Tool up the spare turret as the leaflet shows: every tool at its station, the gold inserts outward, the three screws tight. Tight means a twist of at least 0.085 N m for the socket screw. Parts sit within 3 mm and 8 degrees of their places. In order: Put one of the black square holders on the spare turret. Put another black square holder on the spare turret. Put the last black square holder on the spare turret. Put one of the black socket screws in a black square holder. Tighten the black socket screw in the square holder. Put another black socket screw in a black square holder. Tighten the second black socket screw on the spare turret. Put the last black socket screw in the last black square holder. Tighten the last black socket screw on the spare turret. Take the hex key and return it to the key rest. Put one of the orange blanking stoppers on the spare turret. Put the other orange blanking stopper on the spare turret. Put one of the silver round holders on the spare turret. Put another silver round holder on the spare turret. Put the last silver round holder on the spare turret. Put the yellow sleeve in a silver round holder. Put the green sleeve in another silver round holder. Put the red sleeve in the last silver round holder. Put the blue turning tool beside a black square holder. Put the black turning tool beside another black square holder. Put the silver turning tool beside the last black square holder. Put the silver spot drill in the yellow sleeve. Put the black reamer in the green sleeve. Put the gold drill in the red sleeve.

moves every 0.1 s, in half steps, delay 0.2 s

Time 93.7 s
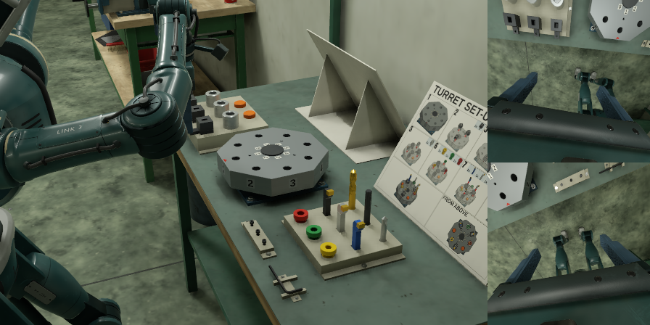C528 R464628531500600500521500402110e462597460 L442614627500600500521500402110e367565634

hold
B503502501
B510507504
B520514507
B529520511
B537526514
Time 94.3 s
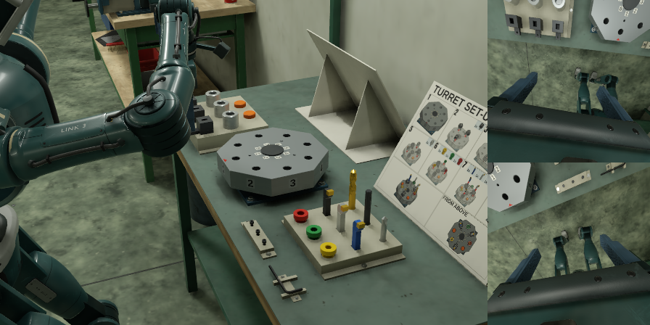C528 R466627534500600500522500402110e464597462 L443613629500600500522500402110e368565635

B544531517
B547534518
B548534518
B548534518
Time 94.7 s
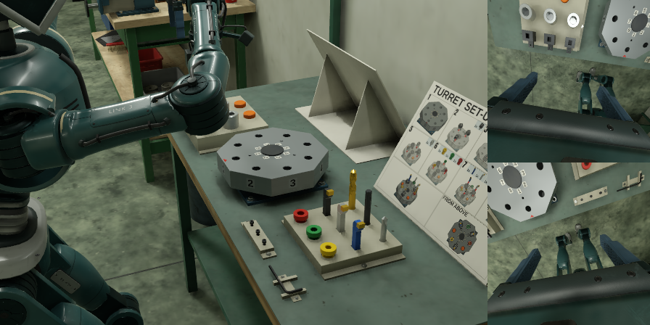C528 R479628554500600500526500403110e478597480 L451614648500600500526500404110e375565649

B547533518
B542530516
B536526514
B528520511
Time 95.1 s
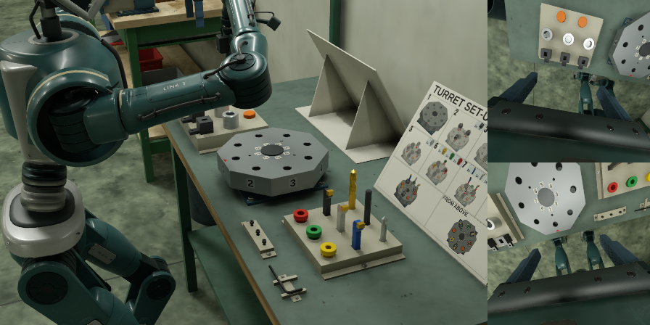C528 R494628579500600500531500405110e497597506 L461614672500600500532500405110e385565669

B519513507
B509506503
hold
hold
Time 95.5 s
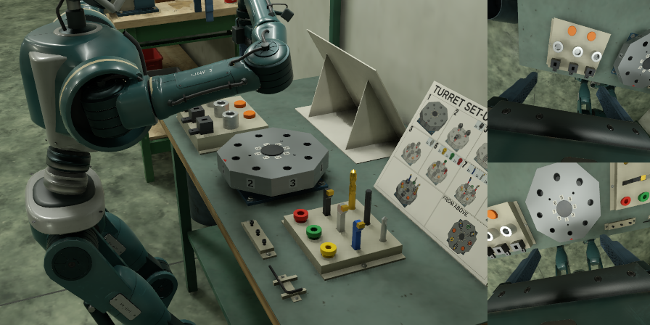C528 R501628594500600499534500406110e508597522 L465614685500600500534500406110e390565681

hold
hold
R502506490500494500460e500492486
R502512473500486500460e501484466
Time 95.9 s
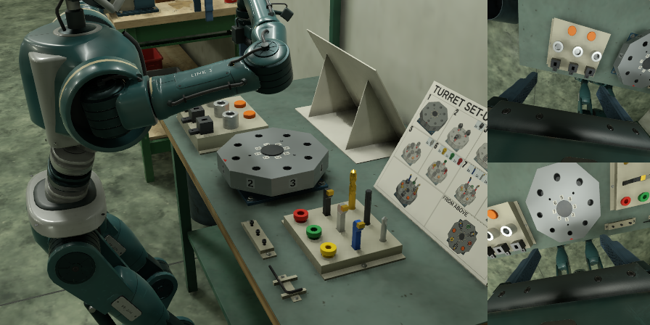C528 R500628593500600500534500406110e508597523 L465614685500600500534500406110e390565681

R504522449500474500460e500478436
R506534428500462500460e498480414
R508542407500450500460e497504398
R508548396500444500460e493528391
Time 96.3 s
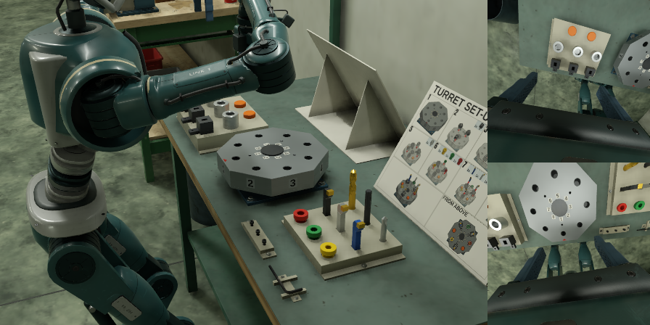C528 R501631585500600500547500412086e508594515 L465614685500600500534500406110e390565682

R508552390499442501460
R508552390499440501463
R510552388500440500500
R507552388500440500500
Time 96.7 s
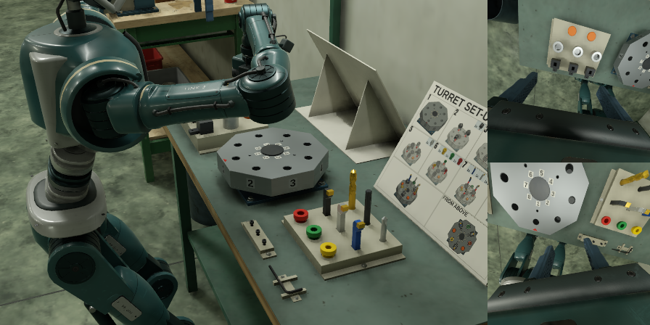C528 R503642563500600500579500439050e506599492 L465614685500600500534500406110e390565682

R507552388497440500500
R510552388497438500500
R510550388500438500500
R507548391500440500500
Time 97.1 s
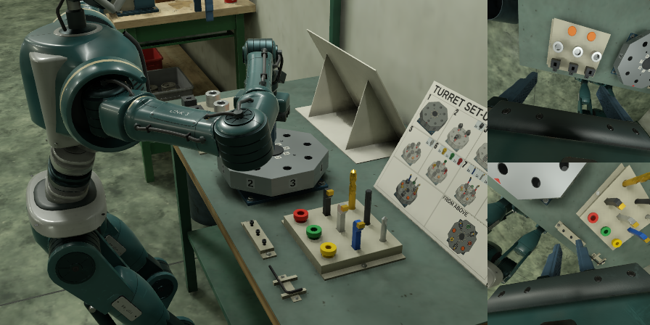C528 R505654539500600500598500480026e496608467 L465614685500600500534500406110e390565682

R506542403499448499500
R508536418497456500500
R504526444497468500500
R502516465500480500500
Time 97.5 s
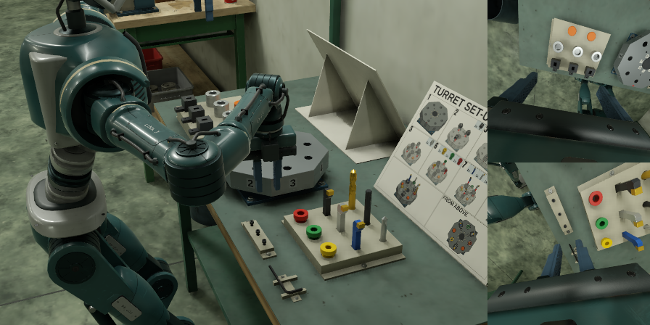C528 R507663516500600500598499521026e478612449 L465614685500600500534500406110e390565682

R502506484500490500500
R502502496
hold
hold
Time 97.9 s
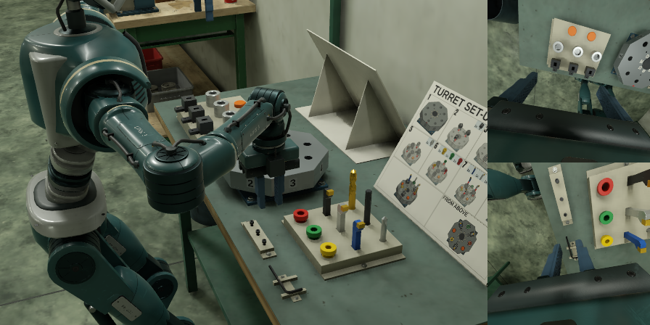C528 R507666510500600500594500534026e470612444 L465614685500600500534500406110e390565682

hold
L499500501
L494500506500498500500
L487502510500494500500
L481502515499492499500
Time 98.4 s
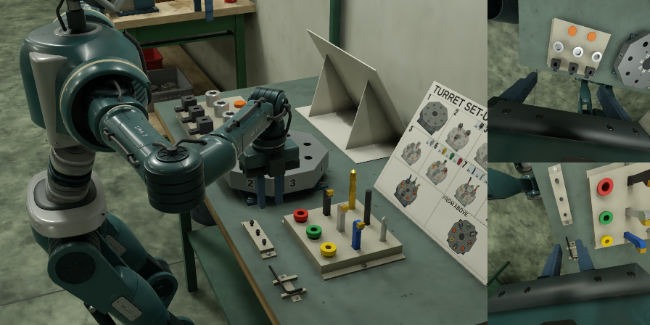C528 R507666510500600500594500533026e470612444 L465614685500600500534500406110e390565682

L474504519499488499500e473506504
L470506523499486499500e466508502
L463510525499486499500e463514505
L458514526497484497500e459522506
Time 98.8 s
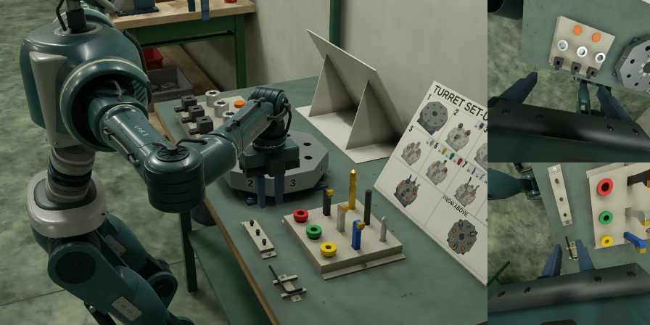C528 R507666510500600500594500533026e470612444 L460614689501600499541499409110e386567683

L458518526494482497500e455526507
L457524522493482498500e456532509
L457528519493482498500e456538509
L459536515492482497500e457544510
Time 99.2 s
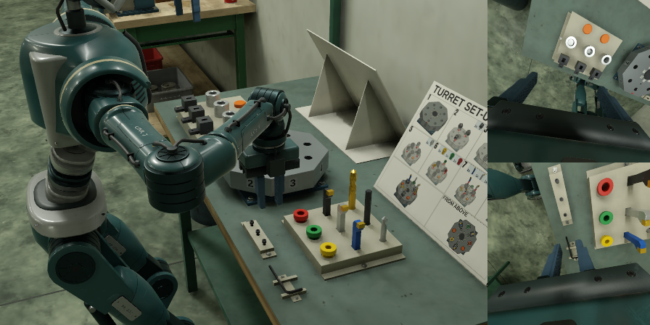C528 R507666510500600500594500533026e470612444 L452618694504600496552495415110e377571684

L463542508490484498500
L472546499487486498500
L480550491487488498500e474560514
L489552483487490498500e480564514
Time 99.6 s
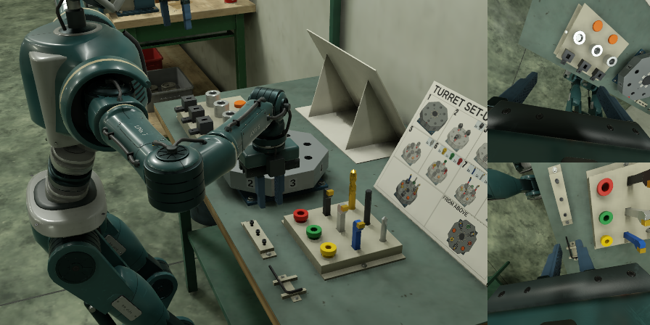C528 R507666510500600500594500533026e470612444 L443626697506599490562488423110e368581686

L496552473486494500500e493566515
L506550466487498501500e502566517
L515550458489502500500e514564517
L524544452489506500500e519560517
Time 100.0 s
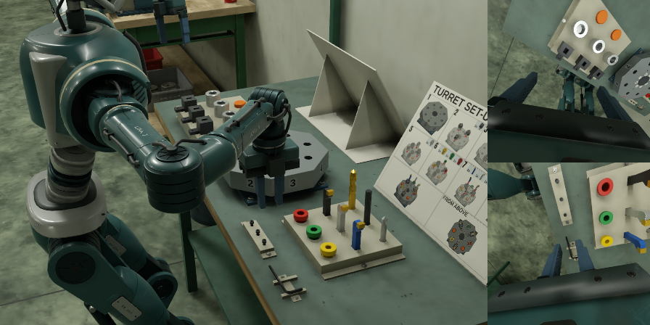C528 R507666510500600500594500533026e470612444 L441637692509598480567480428110e364594689

L528536448492510500500e531552518
L534532443496512501500
L537526440499512501500e546544517
L535518441500514500500e551534515
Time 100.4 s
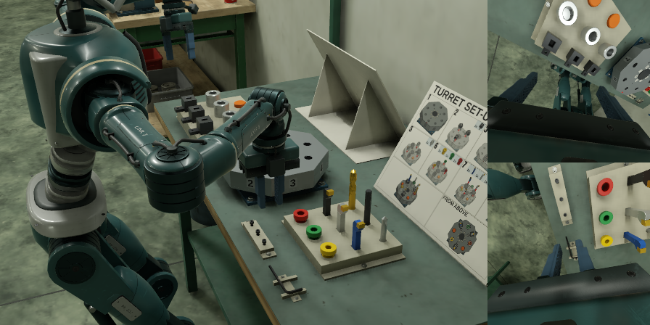C528 R507666510500600500594500533026e470612444 L447646682507596473563475427110e368607693

L532512441503516500500e553522513
L531508443506516500500e555510511
L530504447508516500500e555500508
L527500453511516500500e554496507
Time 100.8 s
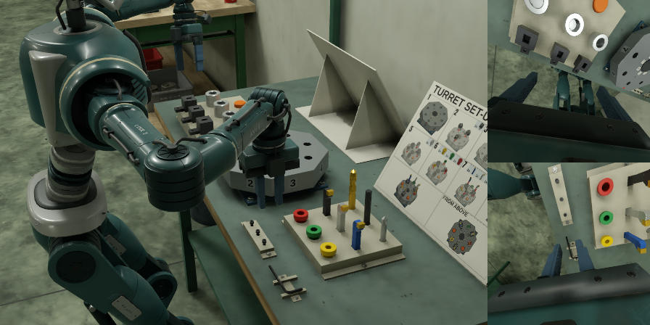C528 R507667510500600500594500533026e470612444 L454650669504596474555476420110e379615696

L522498457511516500500e549488505
Re500502500 L518498461514514500500e548484501
L513496468514514500500e542484501
Re500498500 L512496475514512500500e538482499
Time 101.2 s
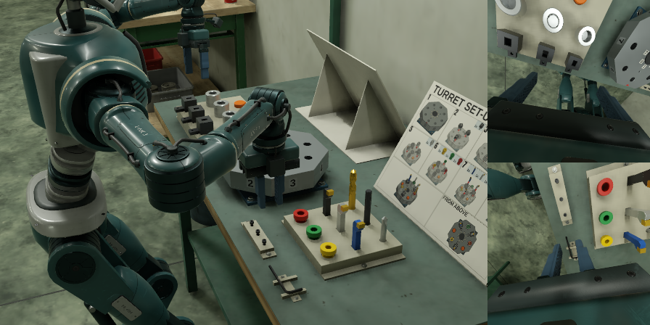C528 R507666510500600500594500533026e470612444 L460650659500598482545484412110e391614697

Re500502500 L510496479513510499500e534480498
L507496482513508499500e526480498
L506496486510506499500e520482498
L504496490510504499500e517484498
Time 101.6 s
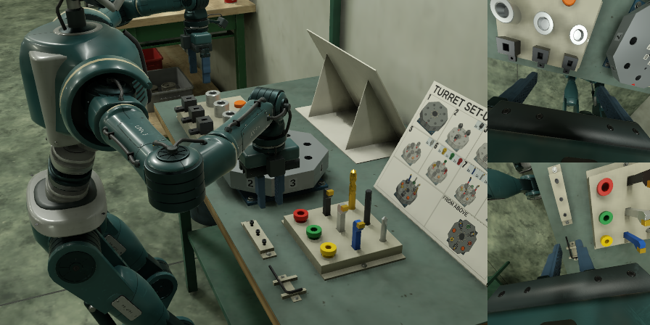C528 R507667510500600500594500533026e470612444 L462649653499600493537493407110e400610697

L502496493507504499500
L502498496504504499500
L501500499
L501500499501500501500
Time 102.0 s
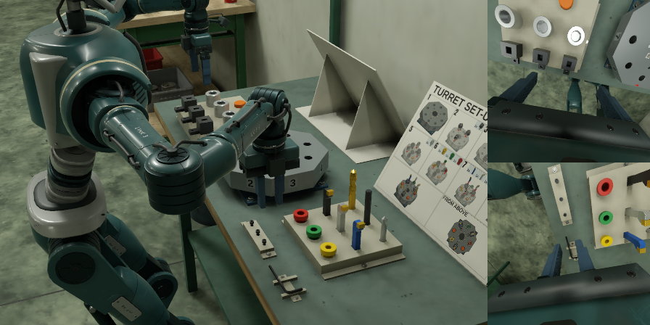C528 R507666510500600500594500533026e470613444 L463648651500600499534499406110e404607696

hold
hold
hold
L499512499499500499460
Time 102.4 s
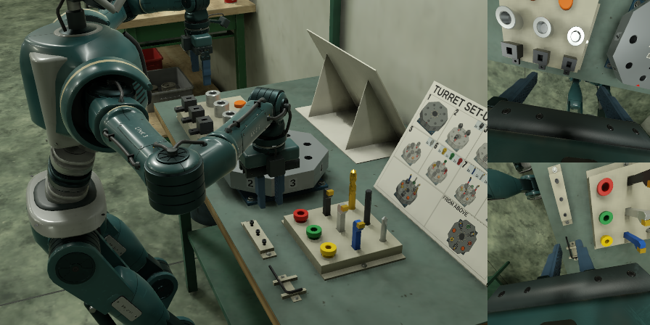C528 R507666510500600500594500533026e470613444 L463648651500600500533500406110e405606696

L499530499499500499460
L499560501500500500460
L499584501500500500464
L500602500e493528501
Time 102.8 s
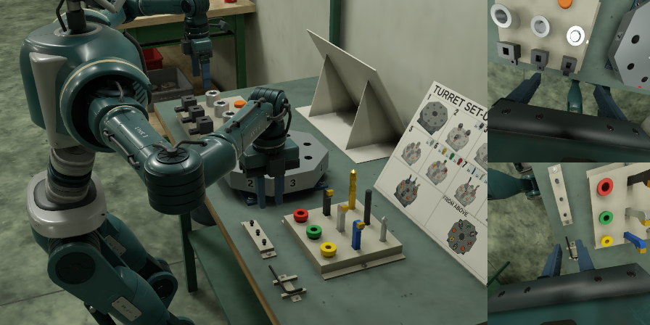C528 R507666510500600500594500533026e470613444 L463653651500600500534500406093e404608696

L500610500e497528500
L500594500
L499576499
L500552500
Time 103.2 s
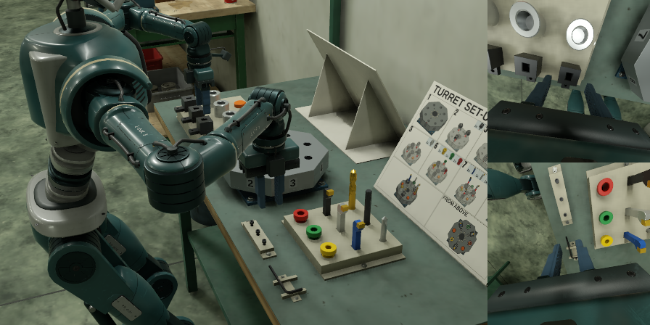C528 R507666510500600500594500533026e470612444 L463675651500600500533500406062e403614696

L500534500
L500518500
hold
hold
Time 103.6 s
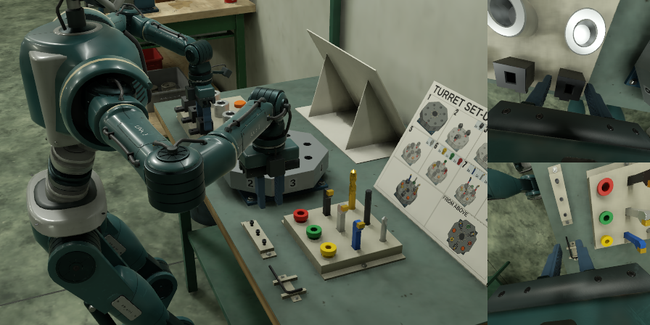C528 R507666510500600500594500533026e470612444 L463686651500600500534500406062e404618696

hold
hold
L501498499500500500471
hold
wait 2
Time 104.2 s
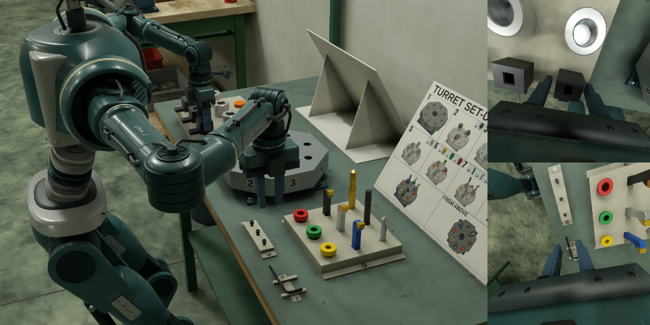C528 R507666510500600500594500533026e470612444 L463686651500600500534500406055e404618696

hold
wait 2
L500486500
L500470500
L501450501
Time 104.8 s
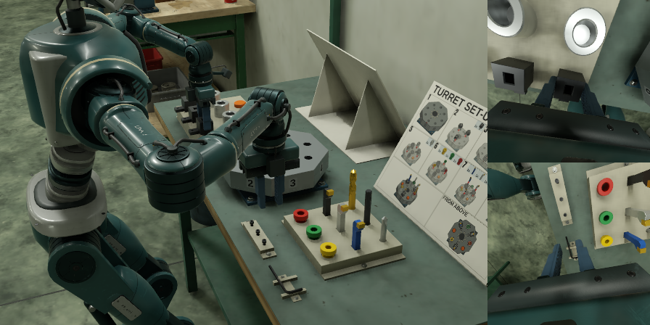C528 R507666510500600500594500533026e470612444 L463686651500600500534500406044e404618696

L501434499
L512424492500504500500
L522424482500508500500
L543434461500514500500e564474489
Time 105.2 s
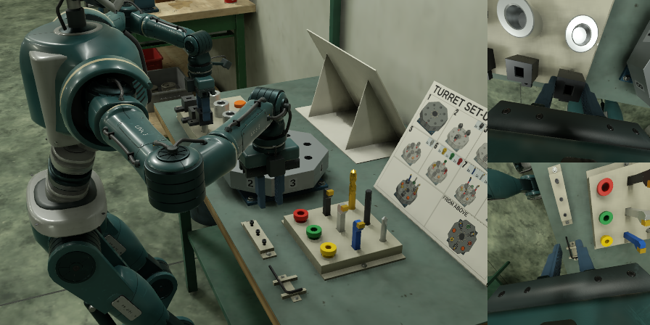C528 R507666510500600500594500533026e470612444 L463677651500600500533500406044e404616696

Re500500500 L564446442500520500500e594474477
L575458434501522499500e607482464
L578468431501524499500e606488454
L578476428500526500500e599486447
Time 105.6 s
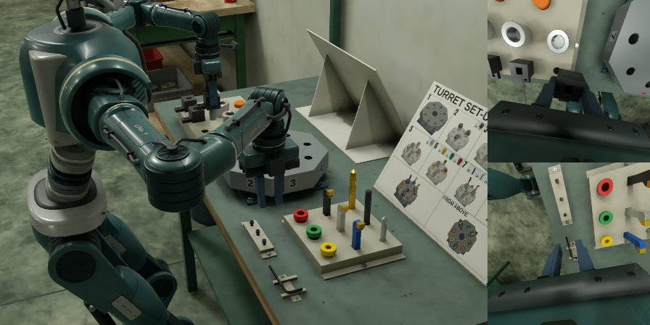C528 R507666510500600500594500533026e470612444 L472663643500600499524500403044e416611694

Re499504499 L578482428500526500500e590488441
L579482427499526499500e585492438
L579484427499524499500e578492434
L578492428500524500500e574496427
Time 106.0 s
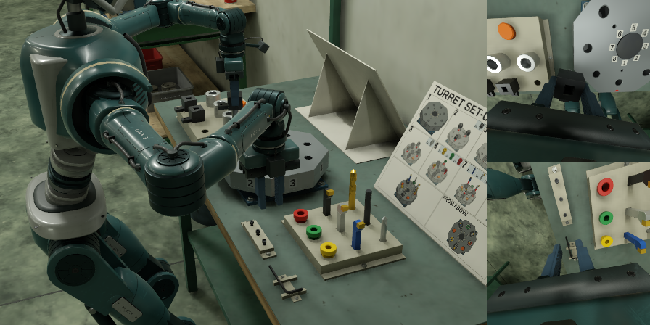C528 R507667510500600500594500533026e470613444 L489658628499600500505500400044e438608683

L579492427501526499500e568492418
Re499504499 L581492428500526497500e561492414
L582494430500526497500e556498411
L582498430499526499500e553494399
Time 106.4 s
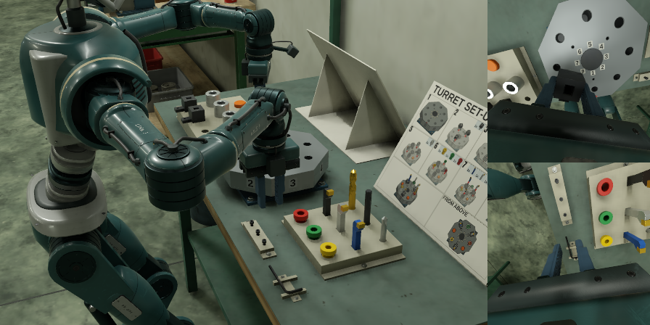C528 R507667510500600500594500533026e470612444 L506656612499600500486500401044e455607666

L579510430500526500500
L576518435501524499500
L565526443500520497500
L542532466500512497500
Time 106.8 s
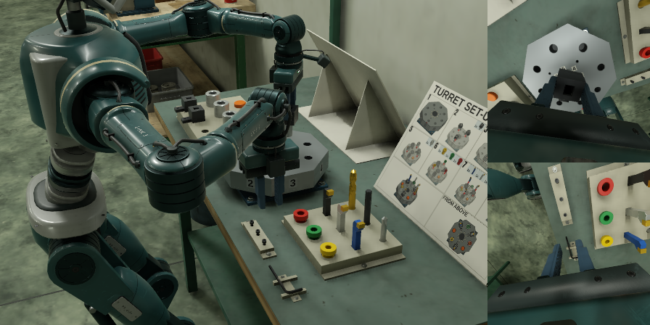C528 R507667510500600500594500533026e470613444 L524657596499600500467499406044e467607644

L520528486500506497500
L507516499
L501502501500500500500
hold
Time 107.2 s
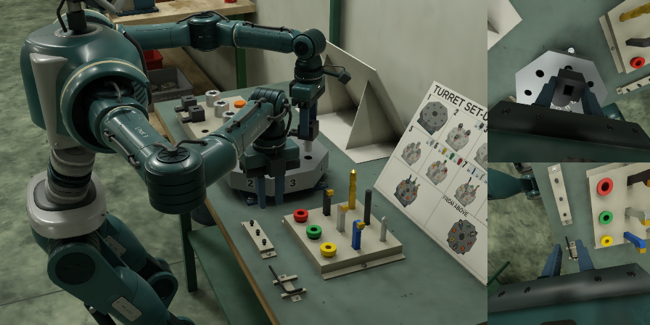C528 R507667510500600500594500533026e471612444 L533663588500600500457500410044e470610629

hold
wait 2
L499504501
L497512500
L499524501
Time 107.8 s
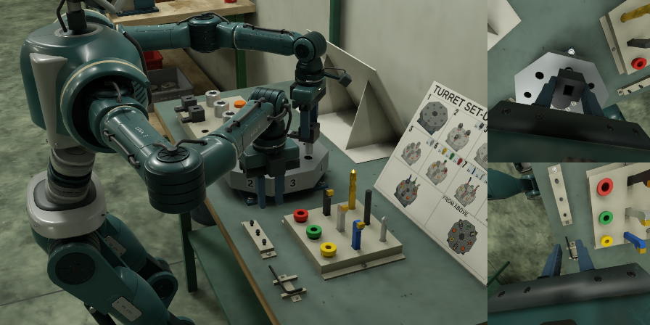C528 R507666510500600500594500533026e470612444 L534664588500600500457500410044e470611629

L499532501
L499536501
L499538501
L499530501
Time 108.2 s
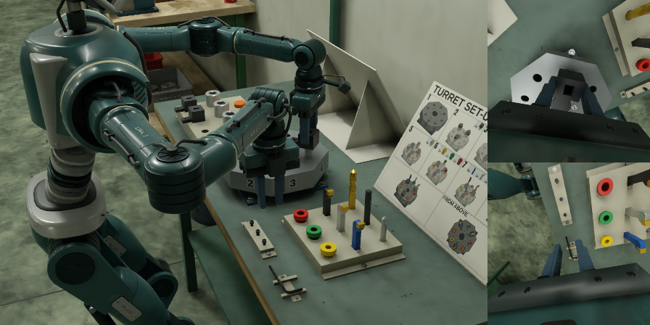C528 R507667510500600500594500533026e470612444 L533670588500600500457500410044e470614629

L499520501
L499508501
Le502496496
hold
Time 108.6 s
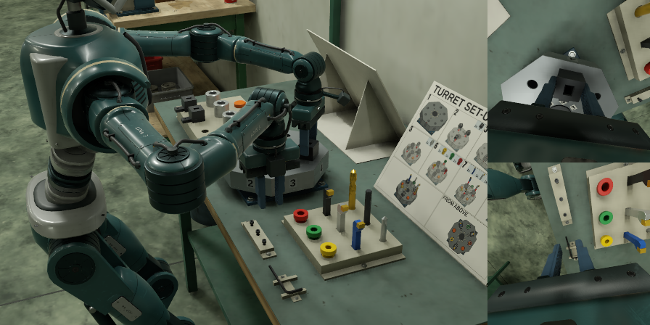C528 R507667510500600500594500533026e470612444 L533677588500600500457500410044e470618629

hold
L499502501500500500515
hold
L499500499
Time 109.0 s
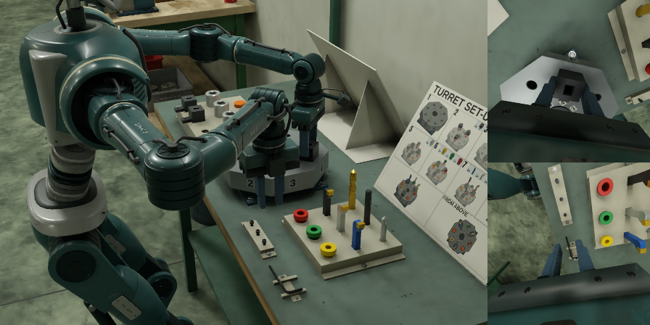C528 R507667510500600500594500533026e470611444 L533677588500600500457500410044e470617629

hold
hold
hold
hold
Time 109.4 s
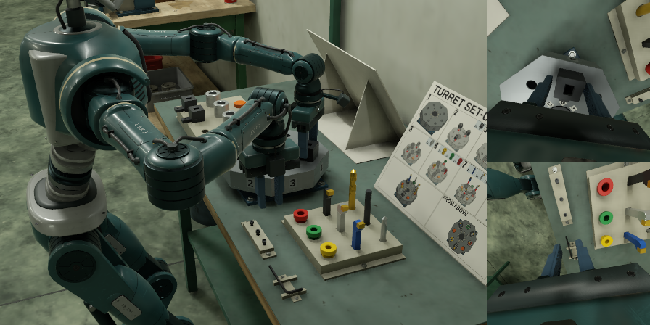C528 R507666510500600500594500533026e470611444 L533677588500600499457500410059e470618629

hold
hold
L499500499
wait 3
L500484500
L499466501500500500503
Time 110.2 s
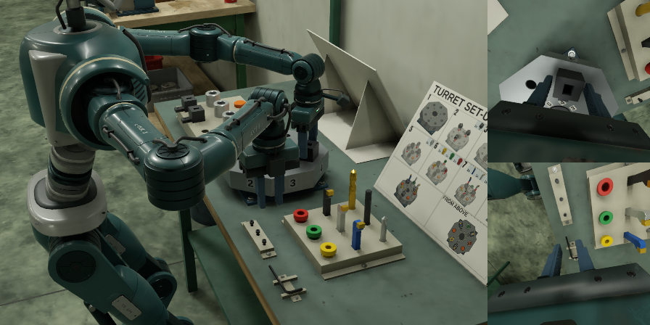C528 R507666510500600500594500533026e470611444 L533677588500600500457500410059e470618629

L493446507500498500500
L483434517501496501500e498460532
L459436544500488500500e486458575
L433450572500480500500
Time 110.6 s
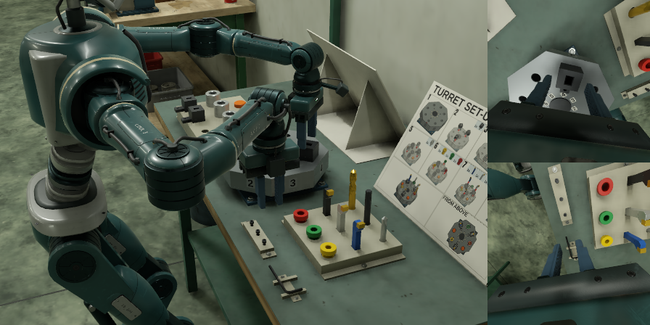C528 R507667510500600500594500533026e470611444 L532669589500600500458500409062e470614631

L417468593500476500500
L411482598500474503500
L409494598500474503500
L407502597500474503500
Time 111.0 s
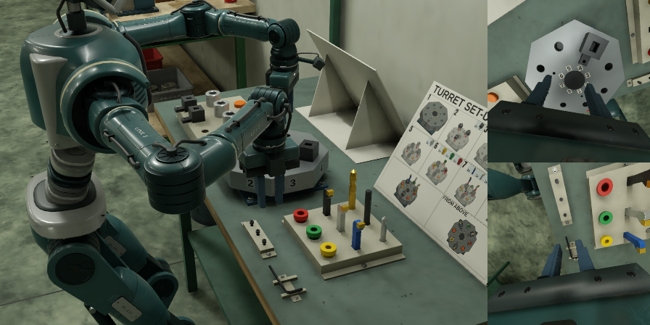C528 R507666510500600500594500533026e470613444 L517659605501600500472501404062e463608652

L407508600499474501500e410500600
L409512601499472501500
L410512600500474503500
L410514600500474503500
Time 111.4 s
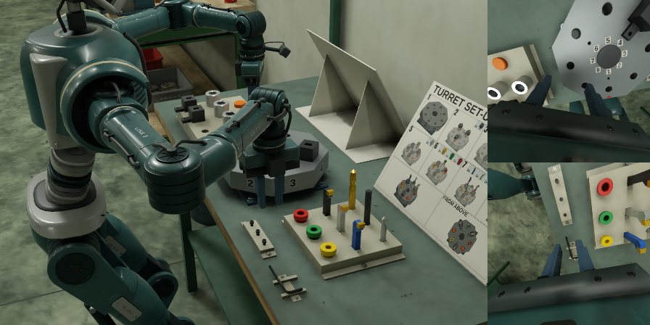C528 R507666510500600500594500533026e470613444 L498659626501600500491500400062e446608676

L409516598501474501500
L409518598501474501500
L412524596500474503500e373504535
L414534596499474501500
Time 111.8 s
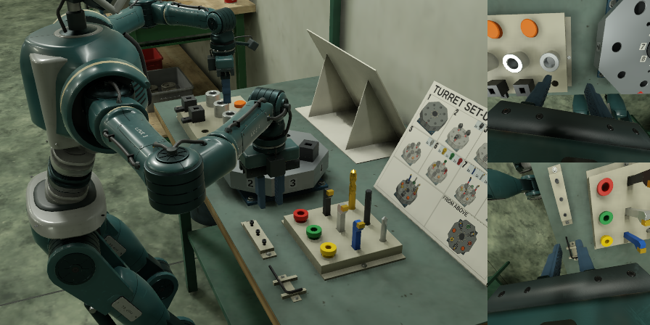C528 R507666510500600500594500533026e470613444 L478662647501600500511500401062e422611692

L420548587500476500500
L429560576501480501500
L454566550501486501500
L477568525
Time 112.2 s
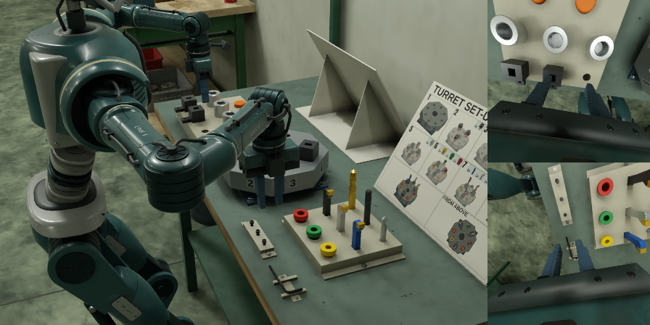C528 R507666510500600500594500533026e470612444 L460671667501600500529499404062e394613697

L491556508
L499540501
L501520499
hold
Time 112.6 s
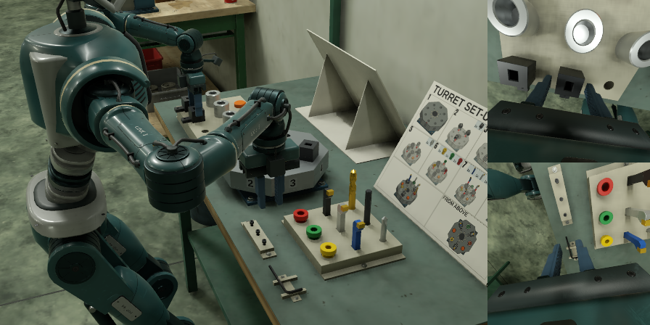C528 R507666510500600500594500533026e470612444 L455684672500600500533500406062e385615697

hold
L500500500
L500500500500500500471
L501500501
L501500501500498500500
